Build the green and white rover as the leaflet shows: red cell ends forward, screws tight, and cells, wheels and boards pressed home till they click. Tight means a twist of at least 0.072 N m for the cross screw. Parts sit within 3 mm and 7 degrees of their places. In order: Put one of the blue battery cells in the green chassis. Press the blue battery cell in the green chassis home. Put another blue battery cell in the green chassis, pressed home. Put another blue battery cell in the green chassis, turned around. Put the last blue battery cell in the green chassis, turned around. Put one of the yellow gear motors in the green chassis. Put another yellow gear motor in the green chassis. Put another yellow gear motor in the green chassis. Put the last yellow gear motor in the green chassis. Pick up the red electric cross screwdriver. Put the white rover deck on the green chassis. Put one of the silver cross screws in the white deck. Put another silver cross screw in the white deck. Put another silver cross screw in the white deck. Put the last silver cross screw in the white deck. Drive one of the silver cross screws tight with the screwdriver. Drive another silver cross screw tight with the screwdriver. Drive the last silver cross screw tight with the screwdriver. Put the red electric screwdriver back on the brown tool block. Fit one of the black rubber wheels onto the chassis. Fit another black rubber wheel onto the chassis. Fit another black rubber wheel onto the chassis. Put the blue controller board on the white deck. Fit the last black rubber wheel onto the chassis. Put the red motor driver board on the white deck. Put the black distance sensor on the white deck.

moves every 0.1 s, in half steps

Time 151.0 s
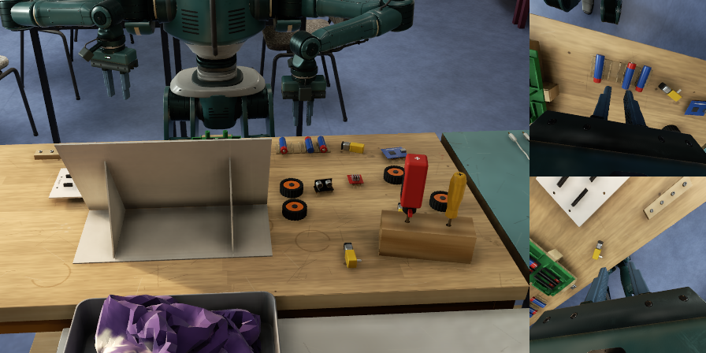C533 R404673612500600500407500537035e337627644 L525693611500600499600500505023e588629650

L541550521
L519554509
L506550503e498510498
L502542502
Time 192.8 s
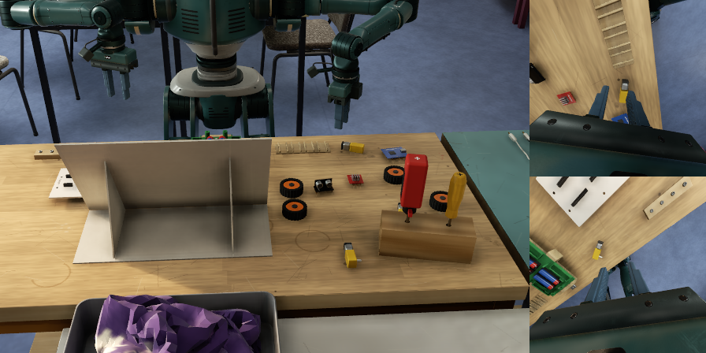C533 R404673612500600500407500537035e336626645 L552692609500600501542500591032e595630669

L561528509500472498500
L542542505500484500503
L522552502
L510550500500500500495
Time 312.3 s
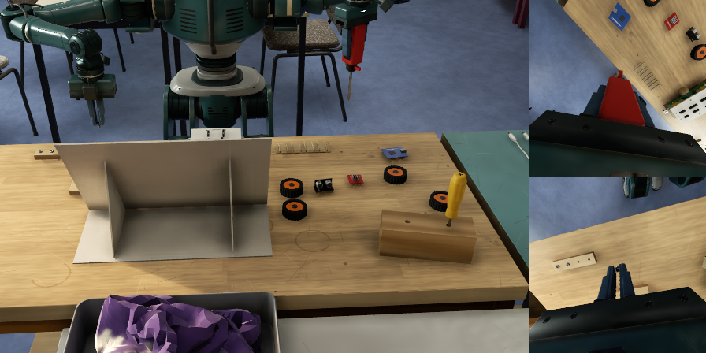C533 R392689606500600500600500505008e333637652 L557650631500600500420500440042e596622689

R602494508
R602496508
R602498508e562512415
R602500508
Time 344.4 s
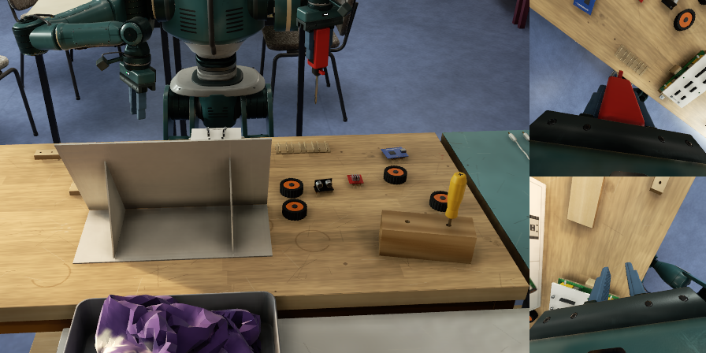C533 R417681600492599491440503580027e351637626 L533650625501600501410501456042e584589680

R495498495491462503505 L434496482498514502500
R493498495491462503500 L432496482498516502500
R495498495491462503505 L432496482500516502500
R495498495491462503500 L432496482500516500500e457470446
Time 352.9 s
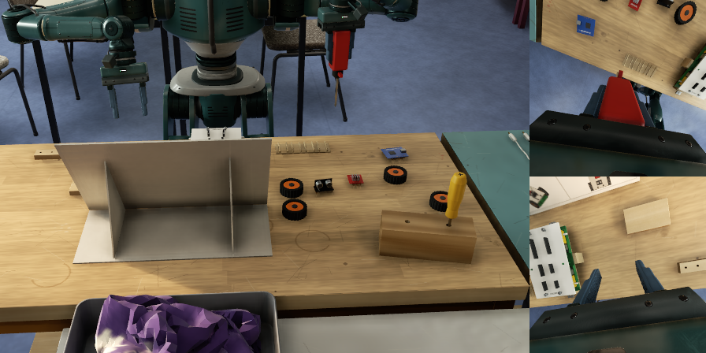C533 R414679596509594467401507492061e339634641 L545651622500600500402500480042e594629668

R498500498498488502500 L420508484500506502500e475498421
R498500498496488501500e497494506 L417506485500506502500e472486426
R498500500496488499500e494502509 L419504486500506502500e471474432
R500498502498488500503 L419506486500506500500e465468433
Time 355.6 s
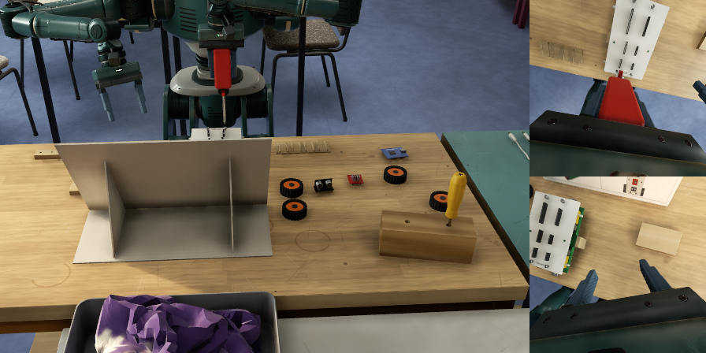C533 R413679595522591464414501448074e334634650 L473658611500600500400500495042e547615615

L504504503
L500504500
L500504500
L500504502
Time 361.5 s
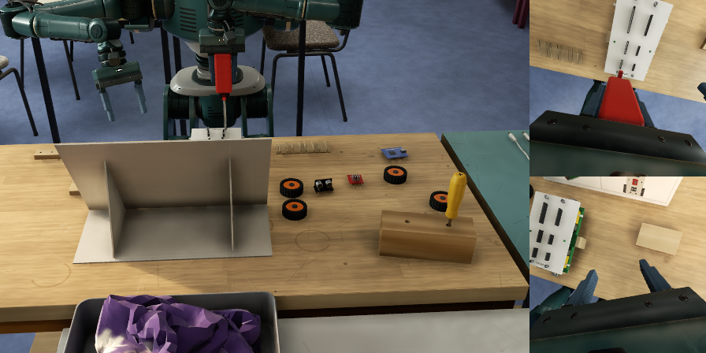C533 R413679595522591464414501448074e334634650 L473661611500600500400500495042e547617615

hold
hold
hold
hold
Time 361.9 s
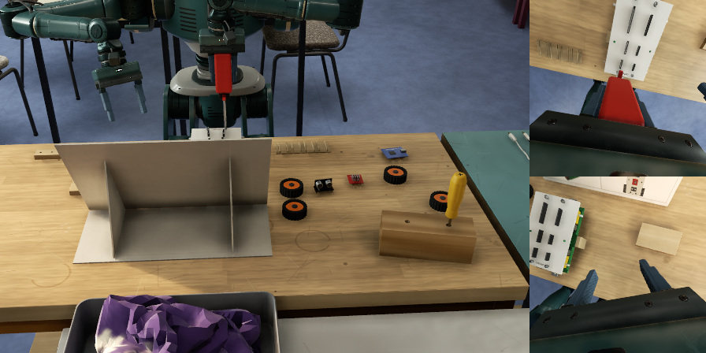C533 R413679595522591464414501448074e334634650 L473661611500600500400500495042e547617615

hold
hold
hold
hold
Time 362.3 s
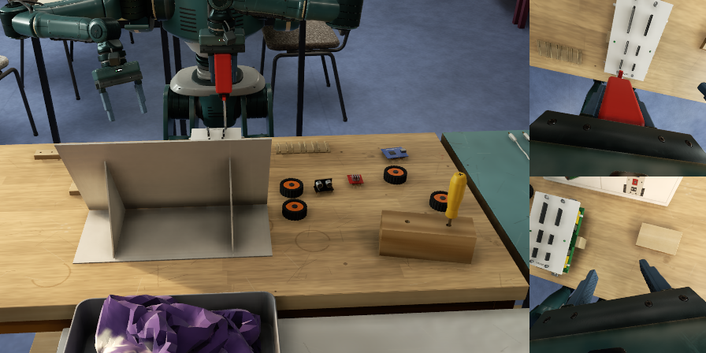C533 R413679595522591464414501448074e334634650 L473661611500600500400500495042e547617615

hold
hold
hold
hold
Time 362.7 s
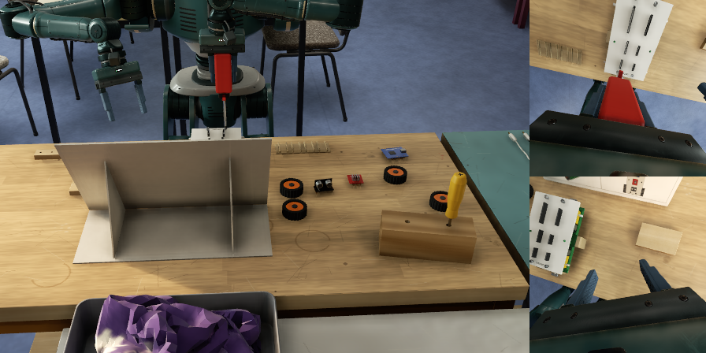C533 R413679595522591464414501448074e334634650 L473661611500600500400500495042e547617615

hold
hold
hold
hold
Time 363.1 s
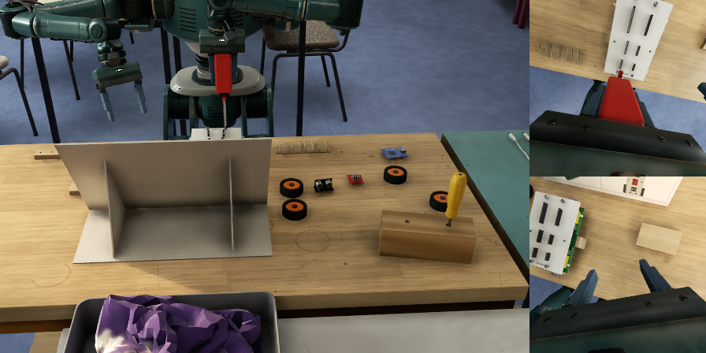C533 R413679595522591464414501448074e334634650 L473661611500600500400500495042e547617615

hold
hold
hold
hold
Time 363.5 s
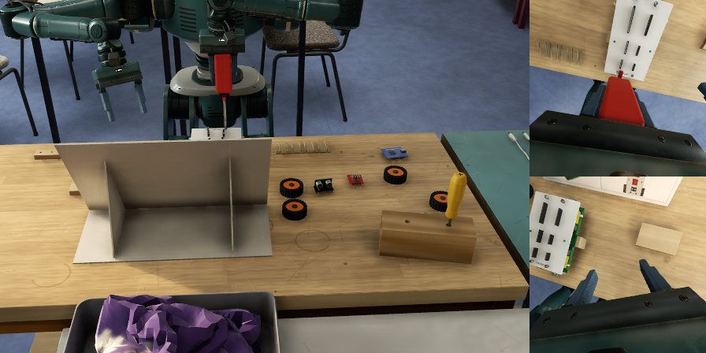C533 R413679595522591464414501448074e334634650 L473661611500600500400500495042e547617615

hold
hold
hold
hold
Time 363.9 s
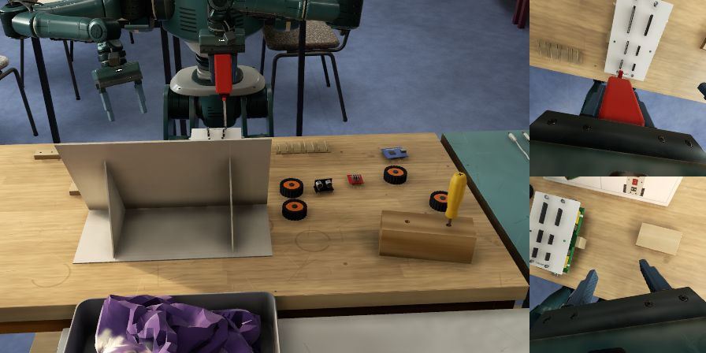C533 R413679595522591464414501448074e334634650 L473661611500600500400500495042e547617615

hold
hold
hold
hold
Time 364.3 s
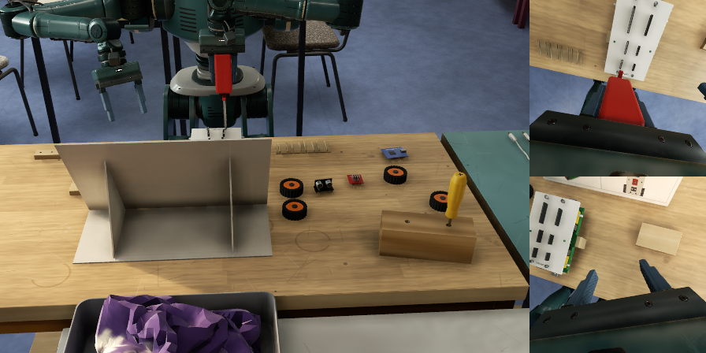C533 R413679595522591464414501448074e334634650 L473661611500600500400500495042e547617615

hold
hold
L500502500
L500504500
hold
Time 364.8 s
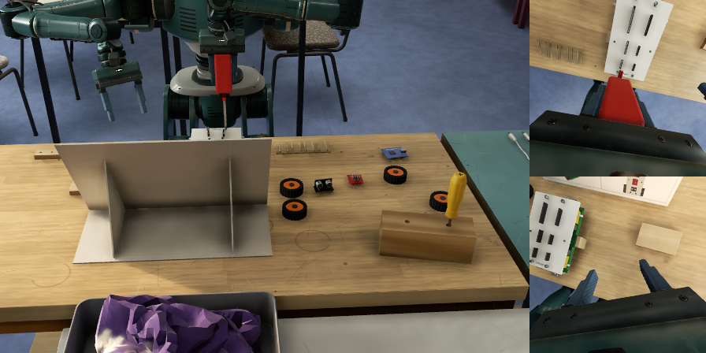C533 R413679595522591464414501448074e334634650 L473661611500600500400500495042e547617615

L500506500
L500508500
hold
hold
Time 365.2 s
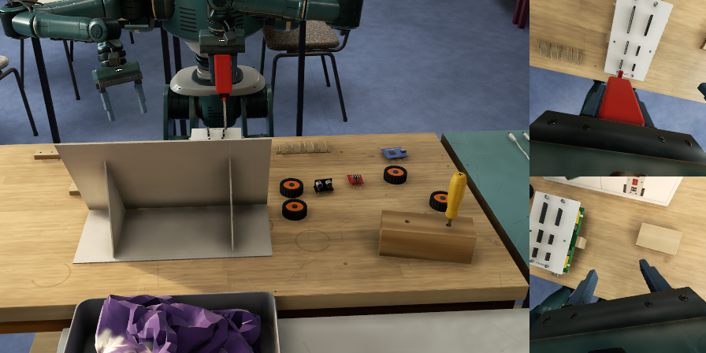C533 R413679595522591464414501448074e334634650 L473661611500600500400500495042e547617615

L500510500
hold
hold
hold
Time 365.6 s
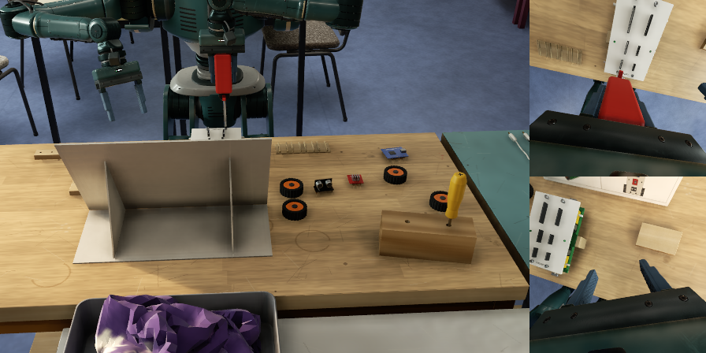C533 R413679595522591464414501448074e334634650 L473662611500600500400500495042e547617614

hold
hold
hold
hold
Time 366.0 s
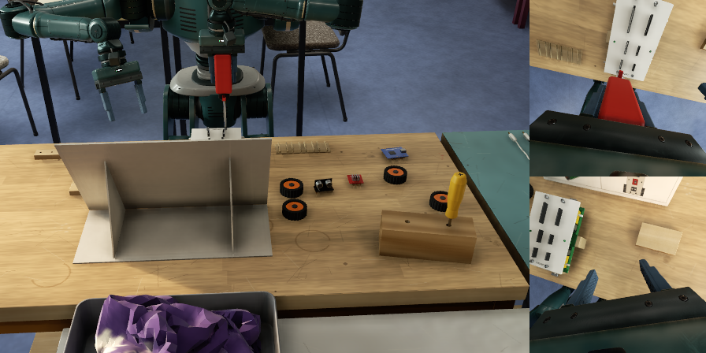C533 R413679595522591464414501448074e334634650 L473662611500600500400500495042e547617614

hold
hold
hold
hold
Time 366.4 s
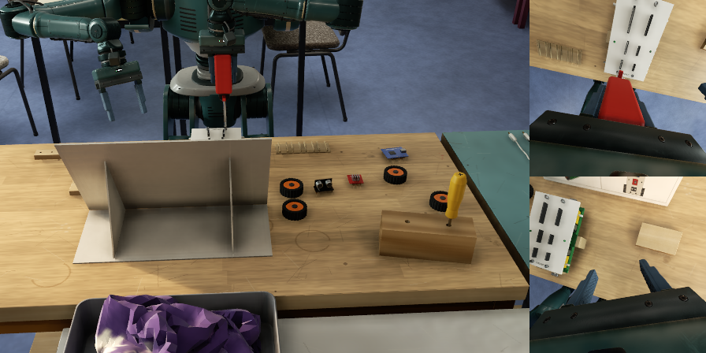C533 R413679595522591464414501448074e334634650 L473662611500600500400500495042e547617614

hold
hold
hold
hold
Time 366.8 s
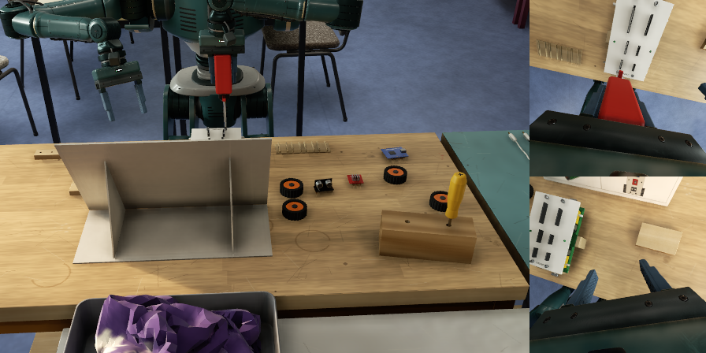C533 R413679595522591464414501448074e334634650 L473662611500600500400500495042e547617614

hold
hold
hold
hold
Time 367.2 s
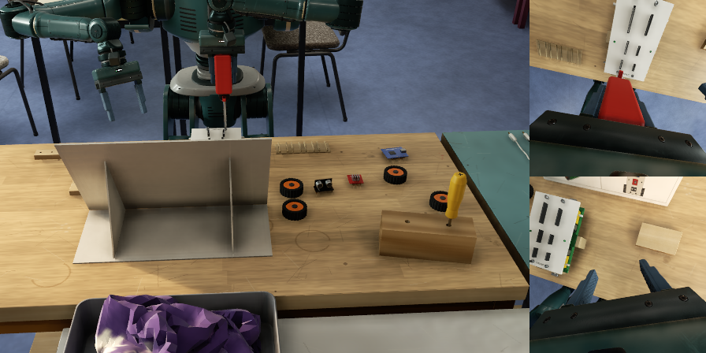C533 R413679595522591464414501448074e334634650 L473662611500600500400500495042e547617614

hold
hold
hold
hold
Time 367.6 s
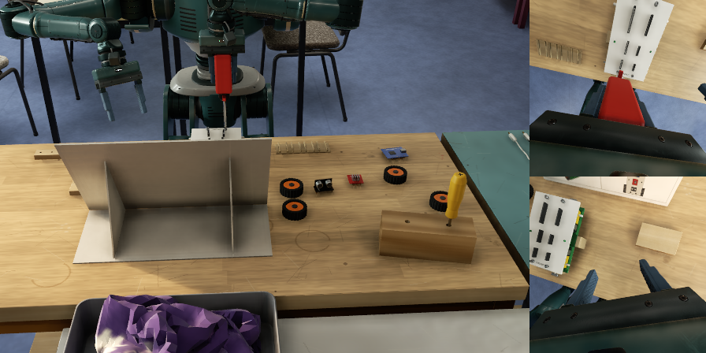C533 R413679595522591464414501448074e334634650 L473662611500600500400500495042e547617614

hold
hold
hold
hold
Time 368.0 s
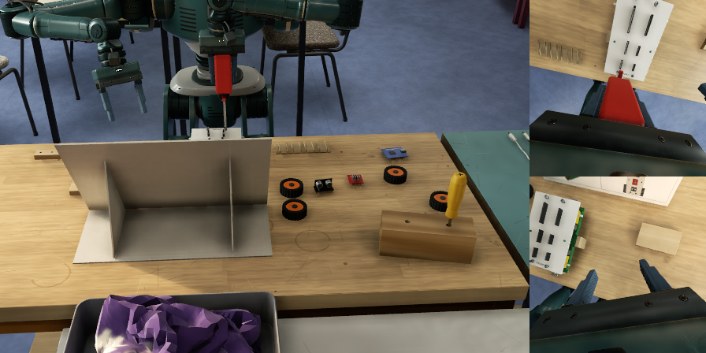C533 R413679595522591464414501448074e334634650 L473662611500600500400500495042e547617614

hold
hold
hold
hold
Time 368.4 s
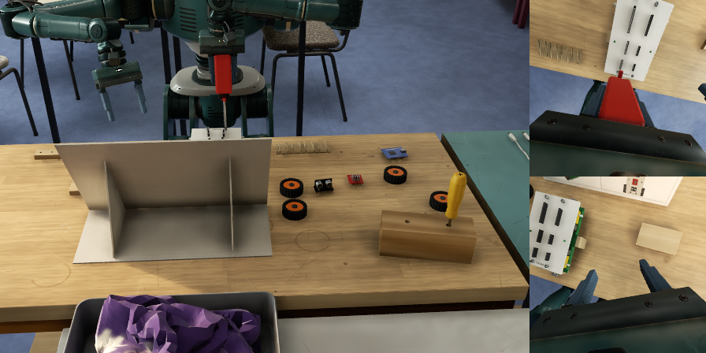C533 R413679595522591464414501448074e334634650 L473662611500600500400500495042e547617614

hold
hold
hold
hold
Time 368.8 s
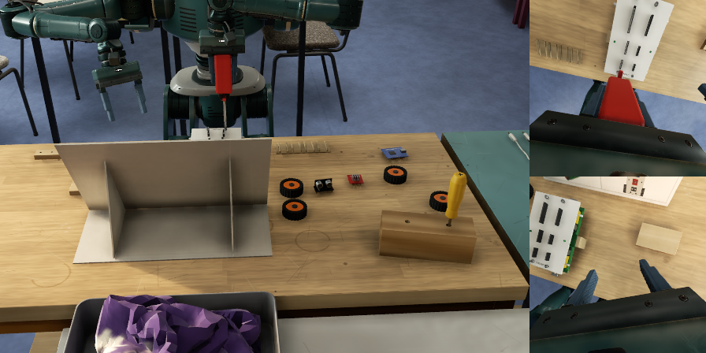C533 R413679595522591464414501448074e334634650 L473662611500600500400500495042e547617615

hold
hold
hold
hold
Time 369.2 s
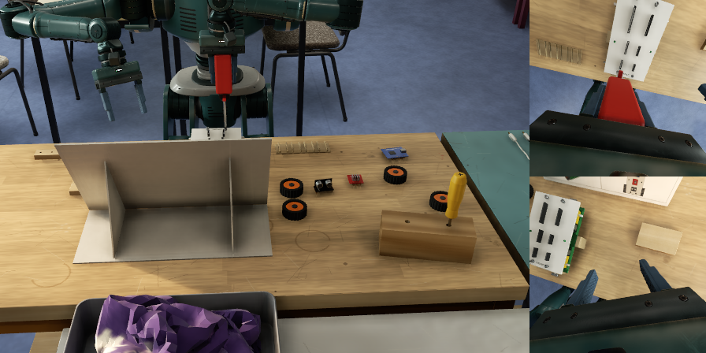C533 R413679595522591464414501448074e334634650 L473662611500600500400500494042e547617615

hold
hold
hold
hold
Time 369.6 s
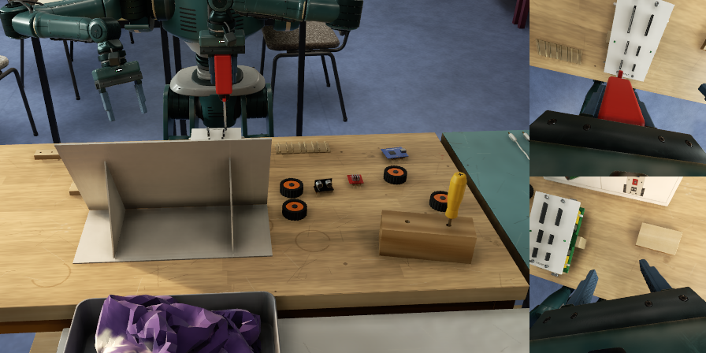C533 R413679595522591464414501448074e334634650 L473662611500600500400500494042e547617615

hold
hold
hold
hold
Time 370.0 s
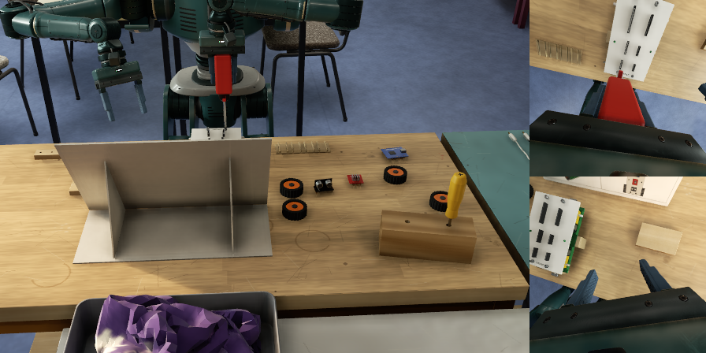C533 R413679595522591464414501448074e334634650 L473662611500600500400500494042e547617615

hold
hold
hold
hold
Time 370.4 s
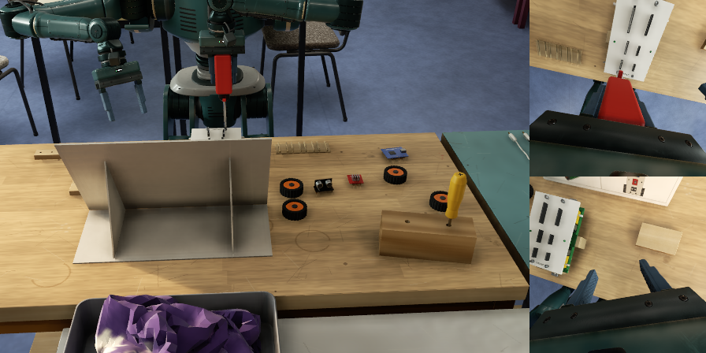C533 R413679595522591464414501448074e334634650 L473662611500600500400500494042e547617614

hold
hold
hold
hold
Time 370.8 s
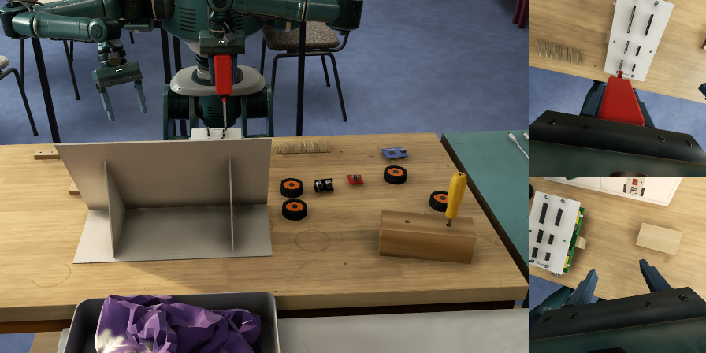C533 R413679595522591464414501448074e334634650 L473662611500600500400500495042e547617615

hold
hold
hold
hold
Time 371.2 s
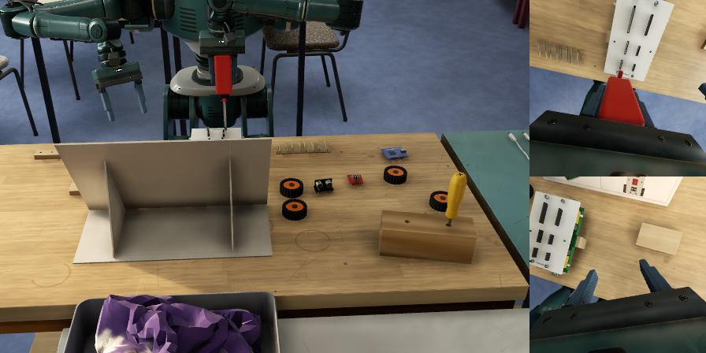C533 R413679595522591464414501448074e334634650 L473662611500600500400500495042e547617615

hold
hold
hold
hold
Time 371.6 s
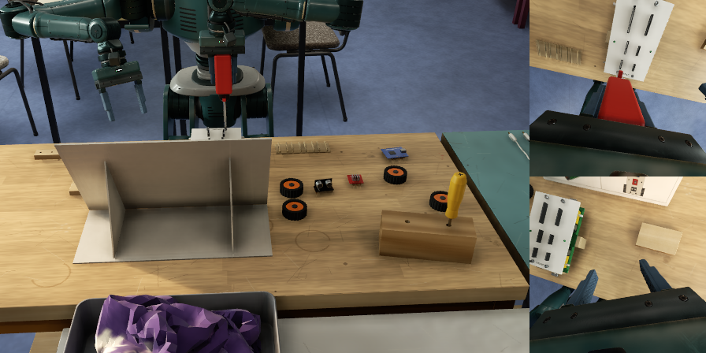C533 R413679595522591464414501448074e334634650 L473662611500600500400500495042e547617615

L500506500
hold
hold
L500508500
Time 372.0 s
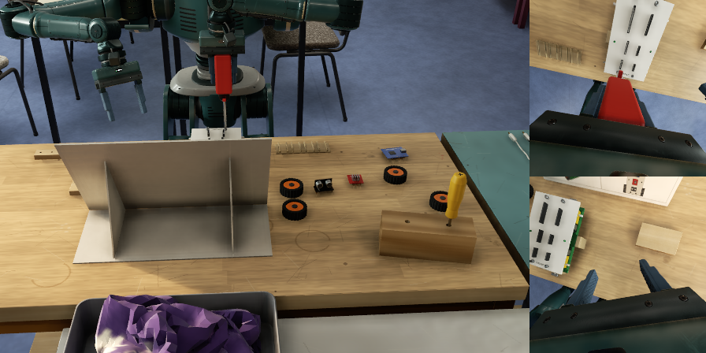C533 R413679595522591464414501448074e334634650 L473662611500600500400500495042e547617614

hold
hold
hold
hold
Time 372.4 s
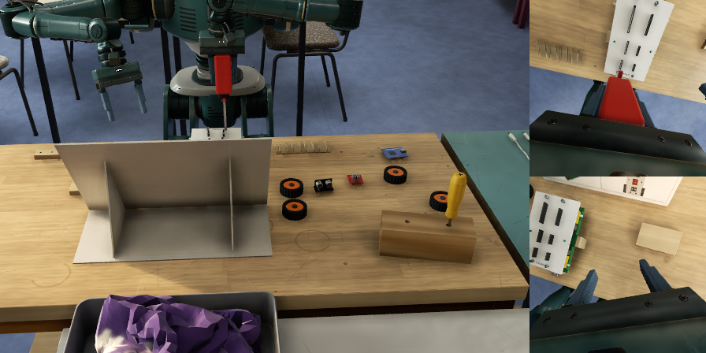C533 R413679595522591464414501448074e334634650 L473662611500600500400500495042e547617614

hold
hold
hold
hold
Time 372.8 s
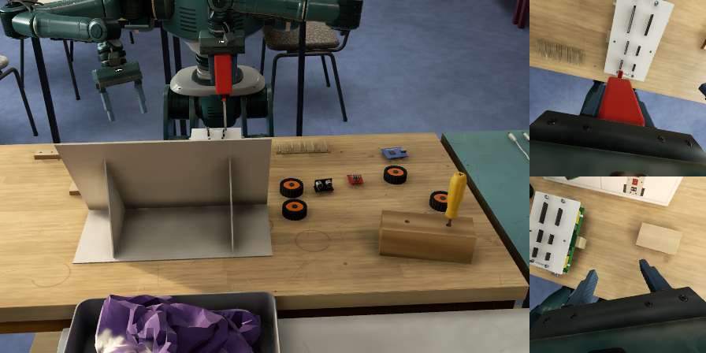C533 R413679595522591464414501448074e334634650 L473662611500600499400500495042e547617614

hold
hold
hold
hold
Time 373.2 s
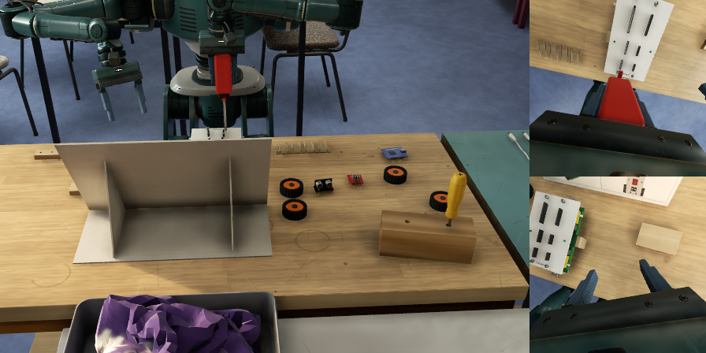C533 R413679595522591464414501448074e334634650 L473662611500600499400500495042e547617614

hold
hold
hold
hold
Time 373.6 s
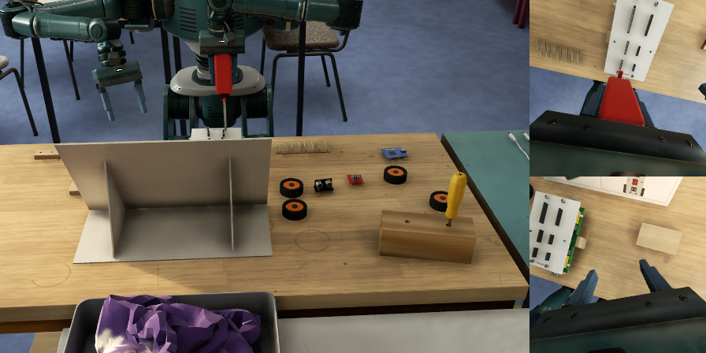C533 R413679595522591464414501448074e334634650 L473662611500600500400500495042e547617614

hold
hold
hold
hold
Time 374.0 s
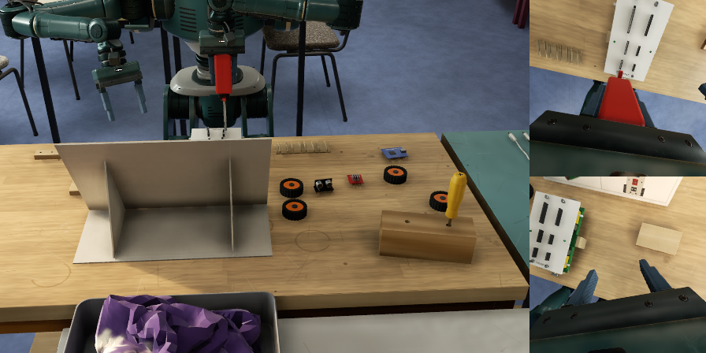C533 R413679595522591464414501448074e334634650 L473662611500600499400500495042e547617614

hold
hold
hold
hold
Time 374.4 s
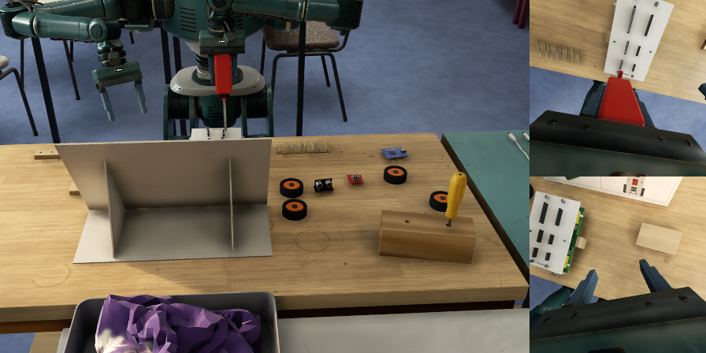C533 R413679595522591464414501448074e334634650 L473662611500600499400500495042e547617615

hold
hold
hold
hold
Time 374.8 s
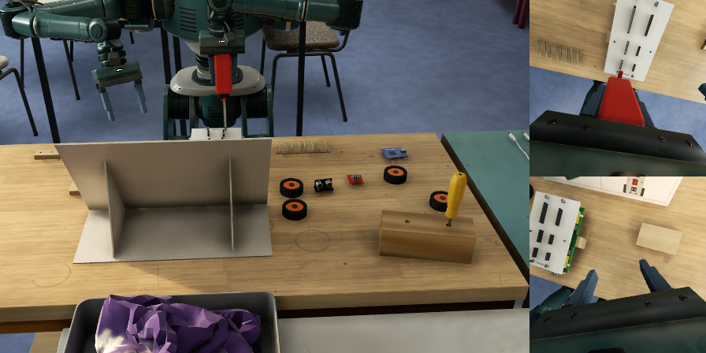C533 R413679595522591464414501448074e334634650 L473662611500600499400500495042e547617615

hold
hold
hold
hold
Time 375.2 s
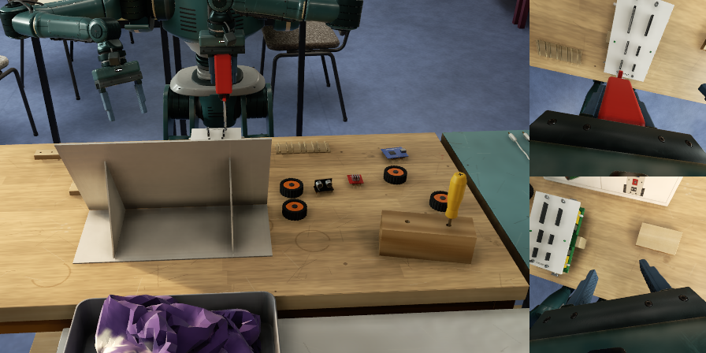C533 R413679595522591464414501448074e334634650 L473662611500600499400500495042e547617615

hold
hold
hold
hold
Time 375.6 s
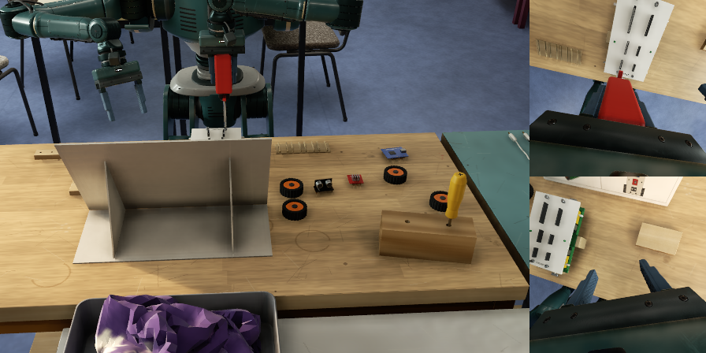C533 R413679595522591464414501448074e334634650 L473662611500600499400500495042e547617615

hold
hold
hold
hold
